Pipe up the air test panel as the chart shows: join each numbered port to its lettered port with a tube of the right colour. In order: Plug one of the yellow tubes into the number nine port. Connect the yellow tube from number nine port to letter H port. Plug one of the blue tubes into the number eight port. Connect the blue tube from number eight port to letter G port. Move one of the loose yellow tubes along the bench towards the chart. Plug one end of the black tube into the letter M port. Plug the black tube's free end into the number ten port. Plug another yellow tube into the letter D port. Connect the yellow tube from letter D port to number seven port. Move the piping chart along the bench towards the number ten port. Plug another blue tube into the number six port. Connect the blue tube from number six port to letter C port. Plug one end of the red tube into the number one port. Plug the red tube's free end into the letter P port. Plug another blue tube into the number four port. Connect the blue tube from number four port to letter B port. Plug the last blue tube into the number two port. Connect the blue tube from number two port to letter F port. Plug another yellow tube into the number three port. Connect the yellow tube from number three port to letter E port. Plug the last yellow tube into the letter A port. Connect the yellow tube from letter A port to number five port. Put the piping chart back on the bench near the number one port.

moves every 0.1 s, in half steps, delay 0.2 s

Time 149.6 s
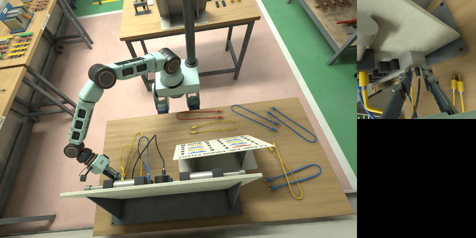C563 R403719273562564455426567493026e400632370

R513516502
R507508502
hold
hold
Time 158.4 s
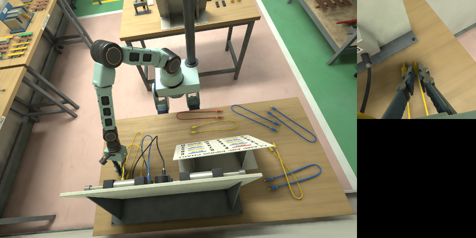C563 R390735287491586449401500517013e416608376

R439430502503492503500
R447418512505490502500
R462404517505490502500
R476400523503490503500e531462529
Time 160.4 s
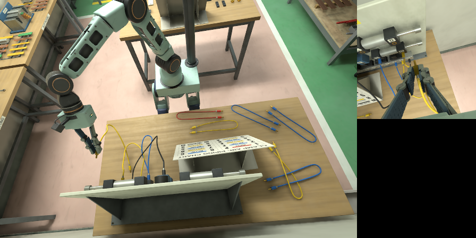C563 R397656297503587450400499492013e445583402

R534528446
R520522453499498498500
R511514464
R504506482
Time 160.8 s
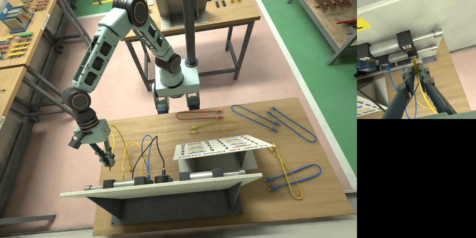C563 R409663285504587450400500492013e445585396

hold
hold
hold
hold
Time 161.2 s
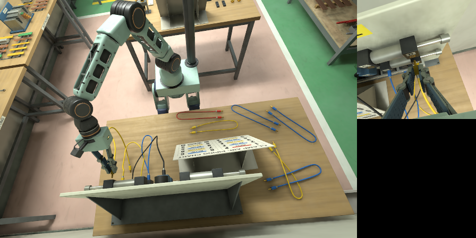C563 R410665280505587450400500491013e444586393

hold
R500500500
hold
hold
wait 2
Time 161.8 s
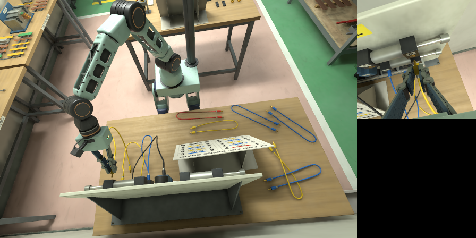C563 R410665280505587450400500491013e444586393

hold
hold
hold
hold
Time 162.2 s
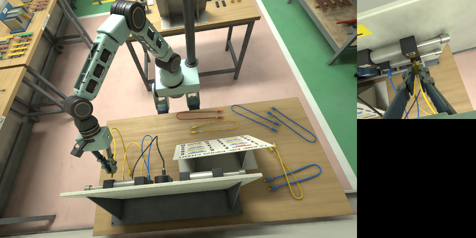C563 R410665280505587450400500491013e444586393

hold
hold
R504500492
R506500485
R505502484
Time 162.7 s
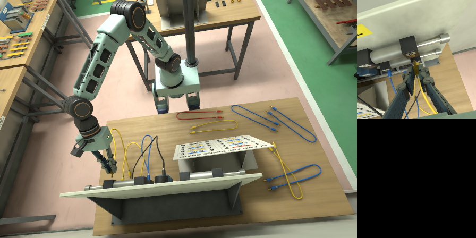C563 R410665280505587450400500491013e444586393

R502500489
R501500489
R500498487
R502498482
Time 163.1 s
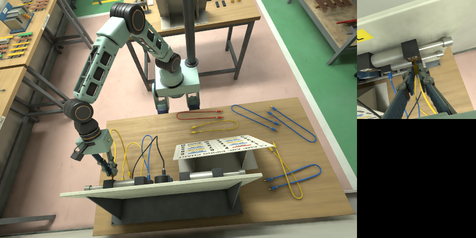C563 R411665278505587450400500491013e443587391

R502498476
R502496470
R503494465
R502494468
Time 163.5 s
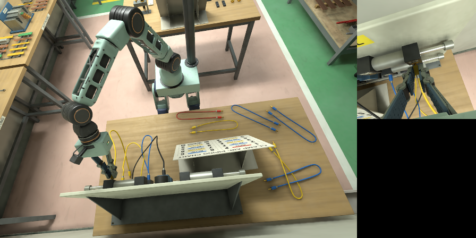C563 R411665275505587452400501491013e442589388

R501498478
R500500487
R499504498
R501504502
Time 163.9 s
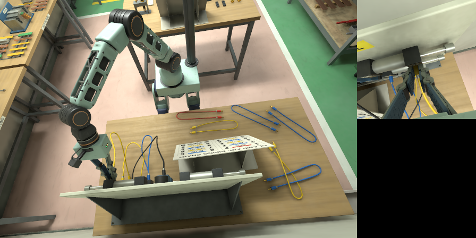C563 R411665274505588453400501491013e442590386

R501502502
R501502502
hold
hold
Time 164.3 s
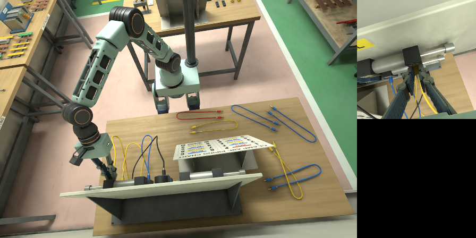C563 R411665274505586450400500491013e442589388

R501502502500500500513
hold
hold
hold
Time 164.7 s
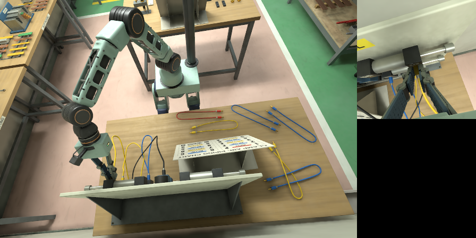C563 R411665274505586450400500491015e442588388

R494490508503500501500
R489474523504500505500
R472460537504500505500
R451456542507502502500
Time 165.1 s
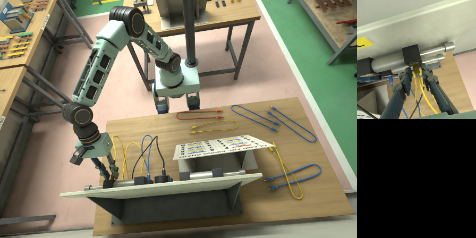C563 R411664275504587451400500491026e443588389

R426464538509502497500
R410480529511502490500
R399494520512502485500
R398506510512502481500
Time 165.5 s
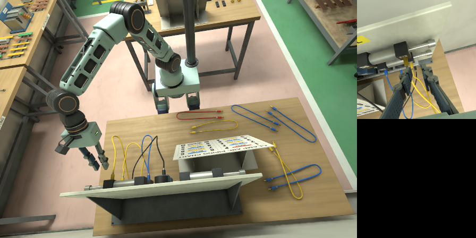C563 R401656283502589454400499492026e442587391

R401524507512504481500
R408546502513506483500
R425566498513506483500
R442584497512506485500
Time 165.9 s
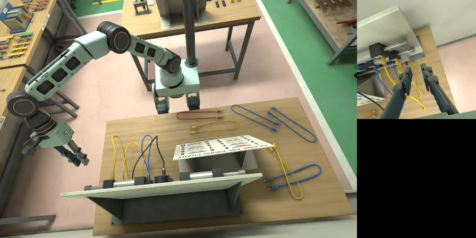C563 R380657286513592463401512495026e425599381

R458596495511508488500
R476600491512510492500
R492602490511510494500
R502602489509508495500
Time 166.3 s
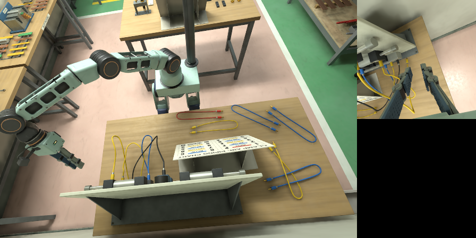C563 R366673286522593471403524501026e410619370

R513600489509508495500
R527598486511506496500
R548586486510504499500
R567576485508502499500
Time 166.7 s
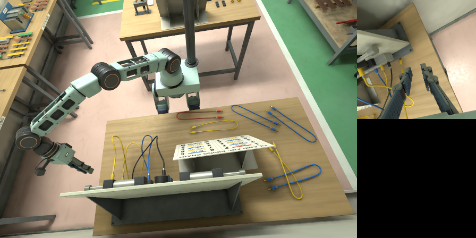C563 R366696284525594477404528509026e407629365

R575564485506502500500
R573558485506502498500
R569552487503500497500
R559544488498498494500
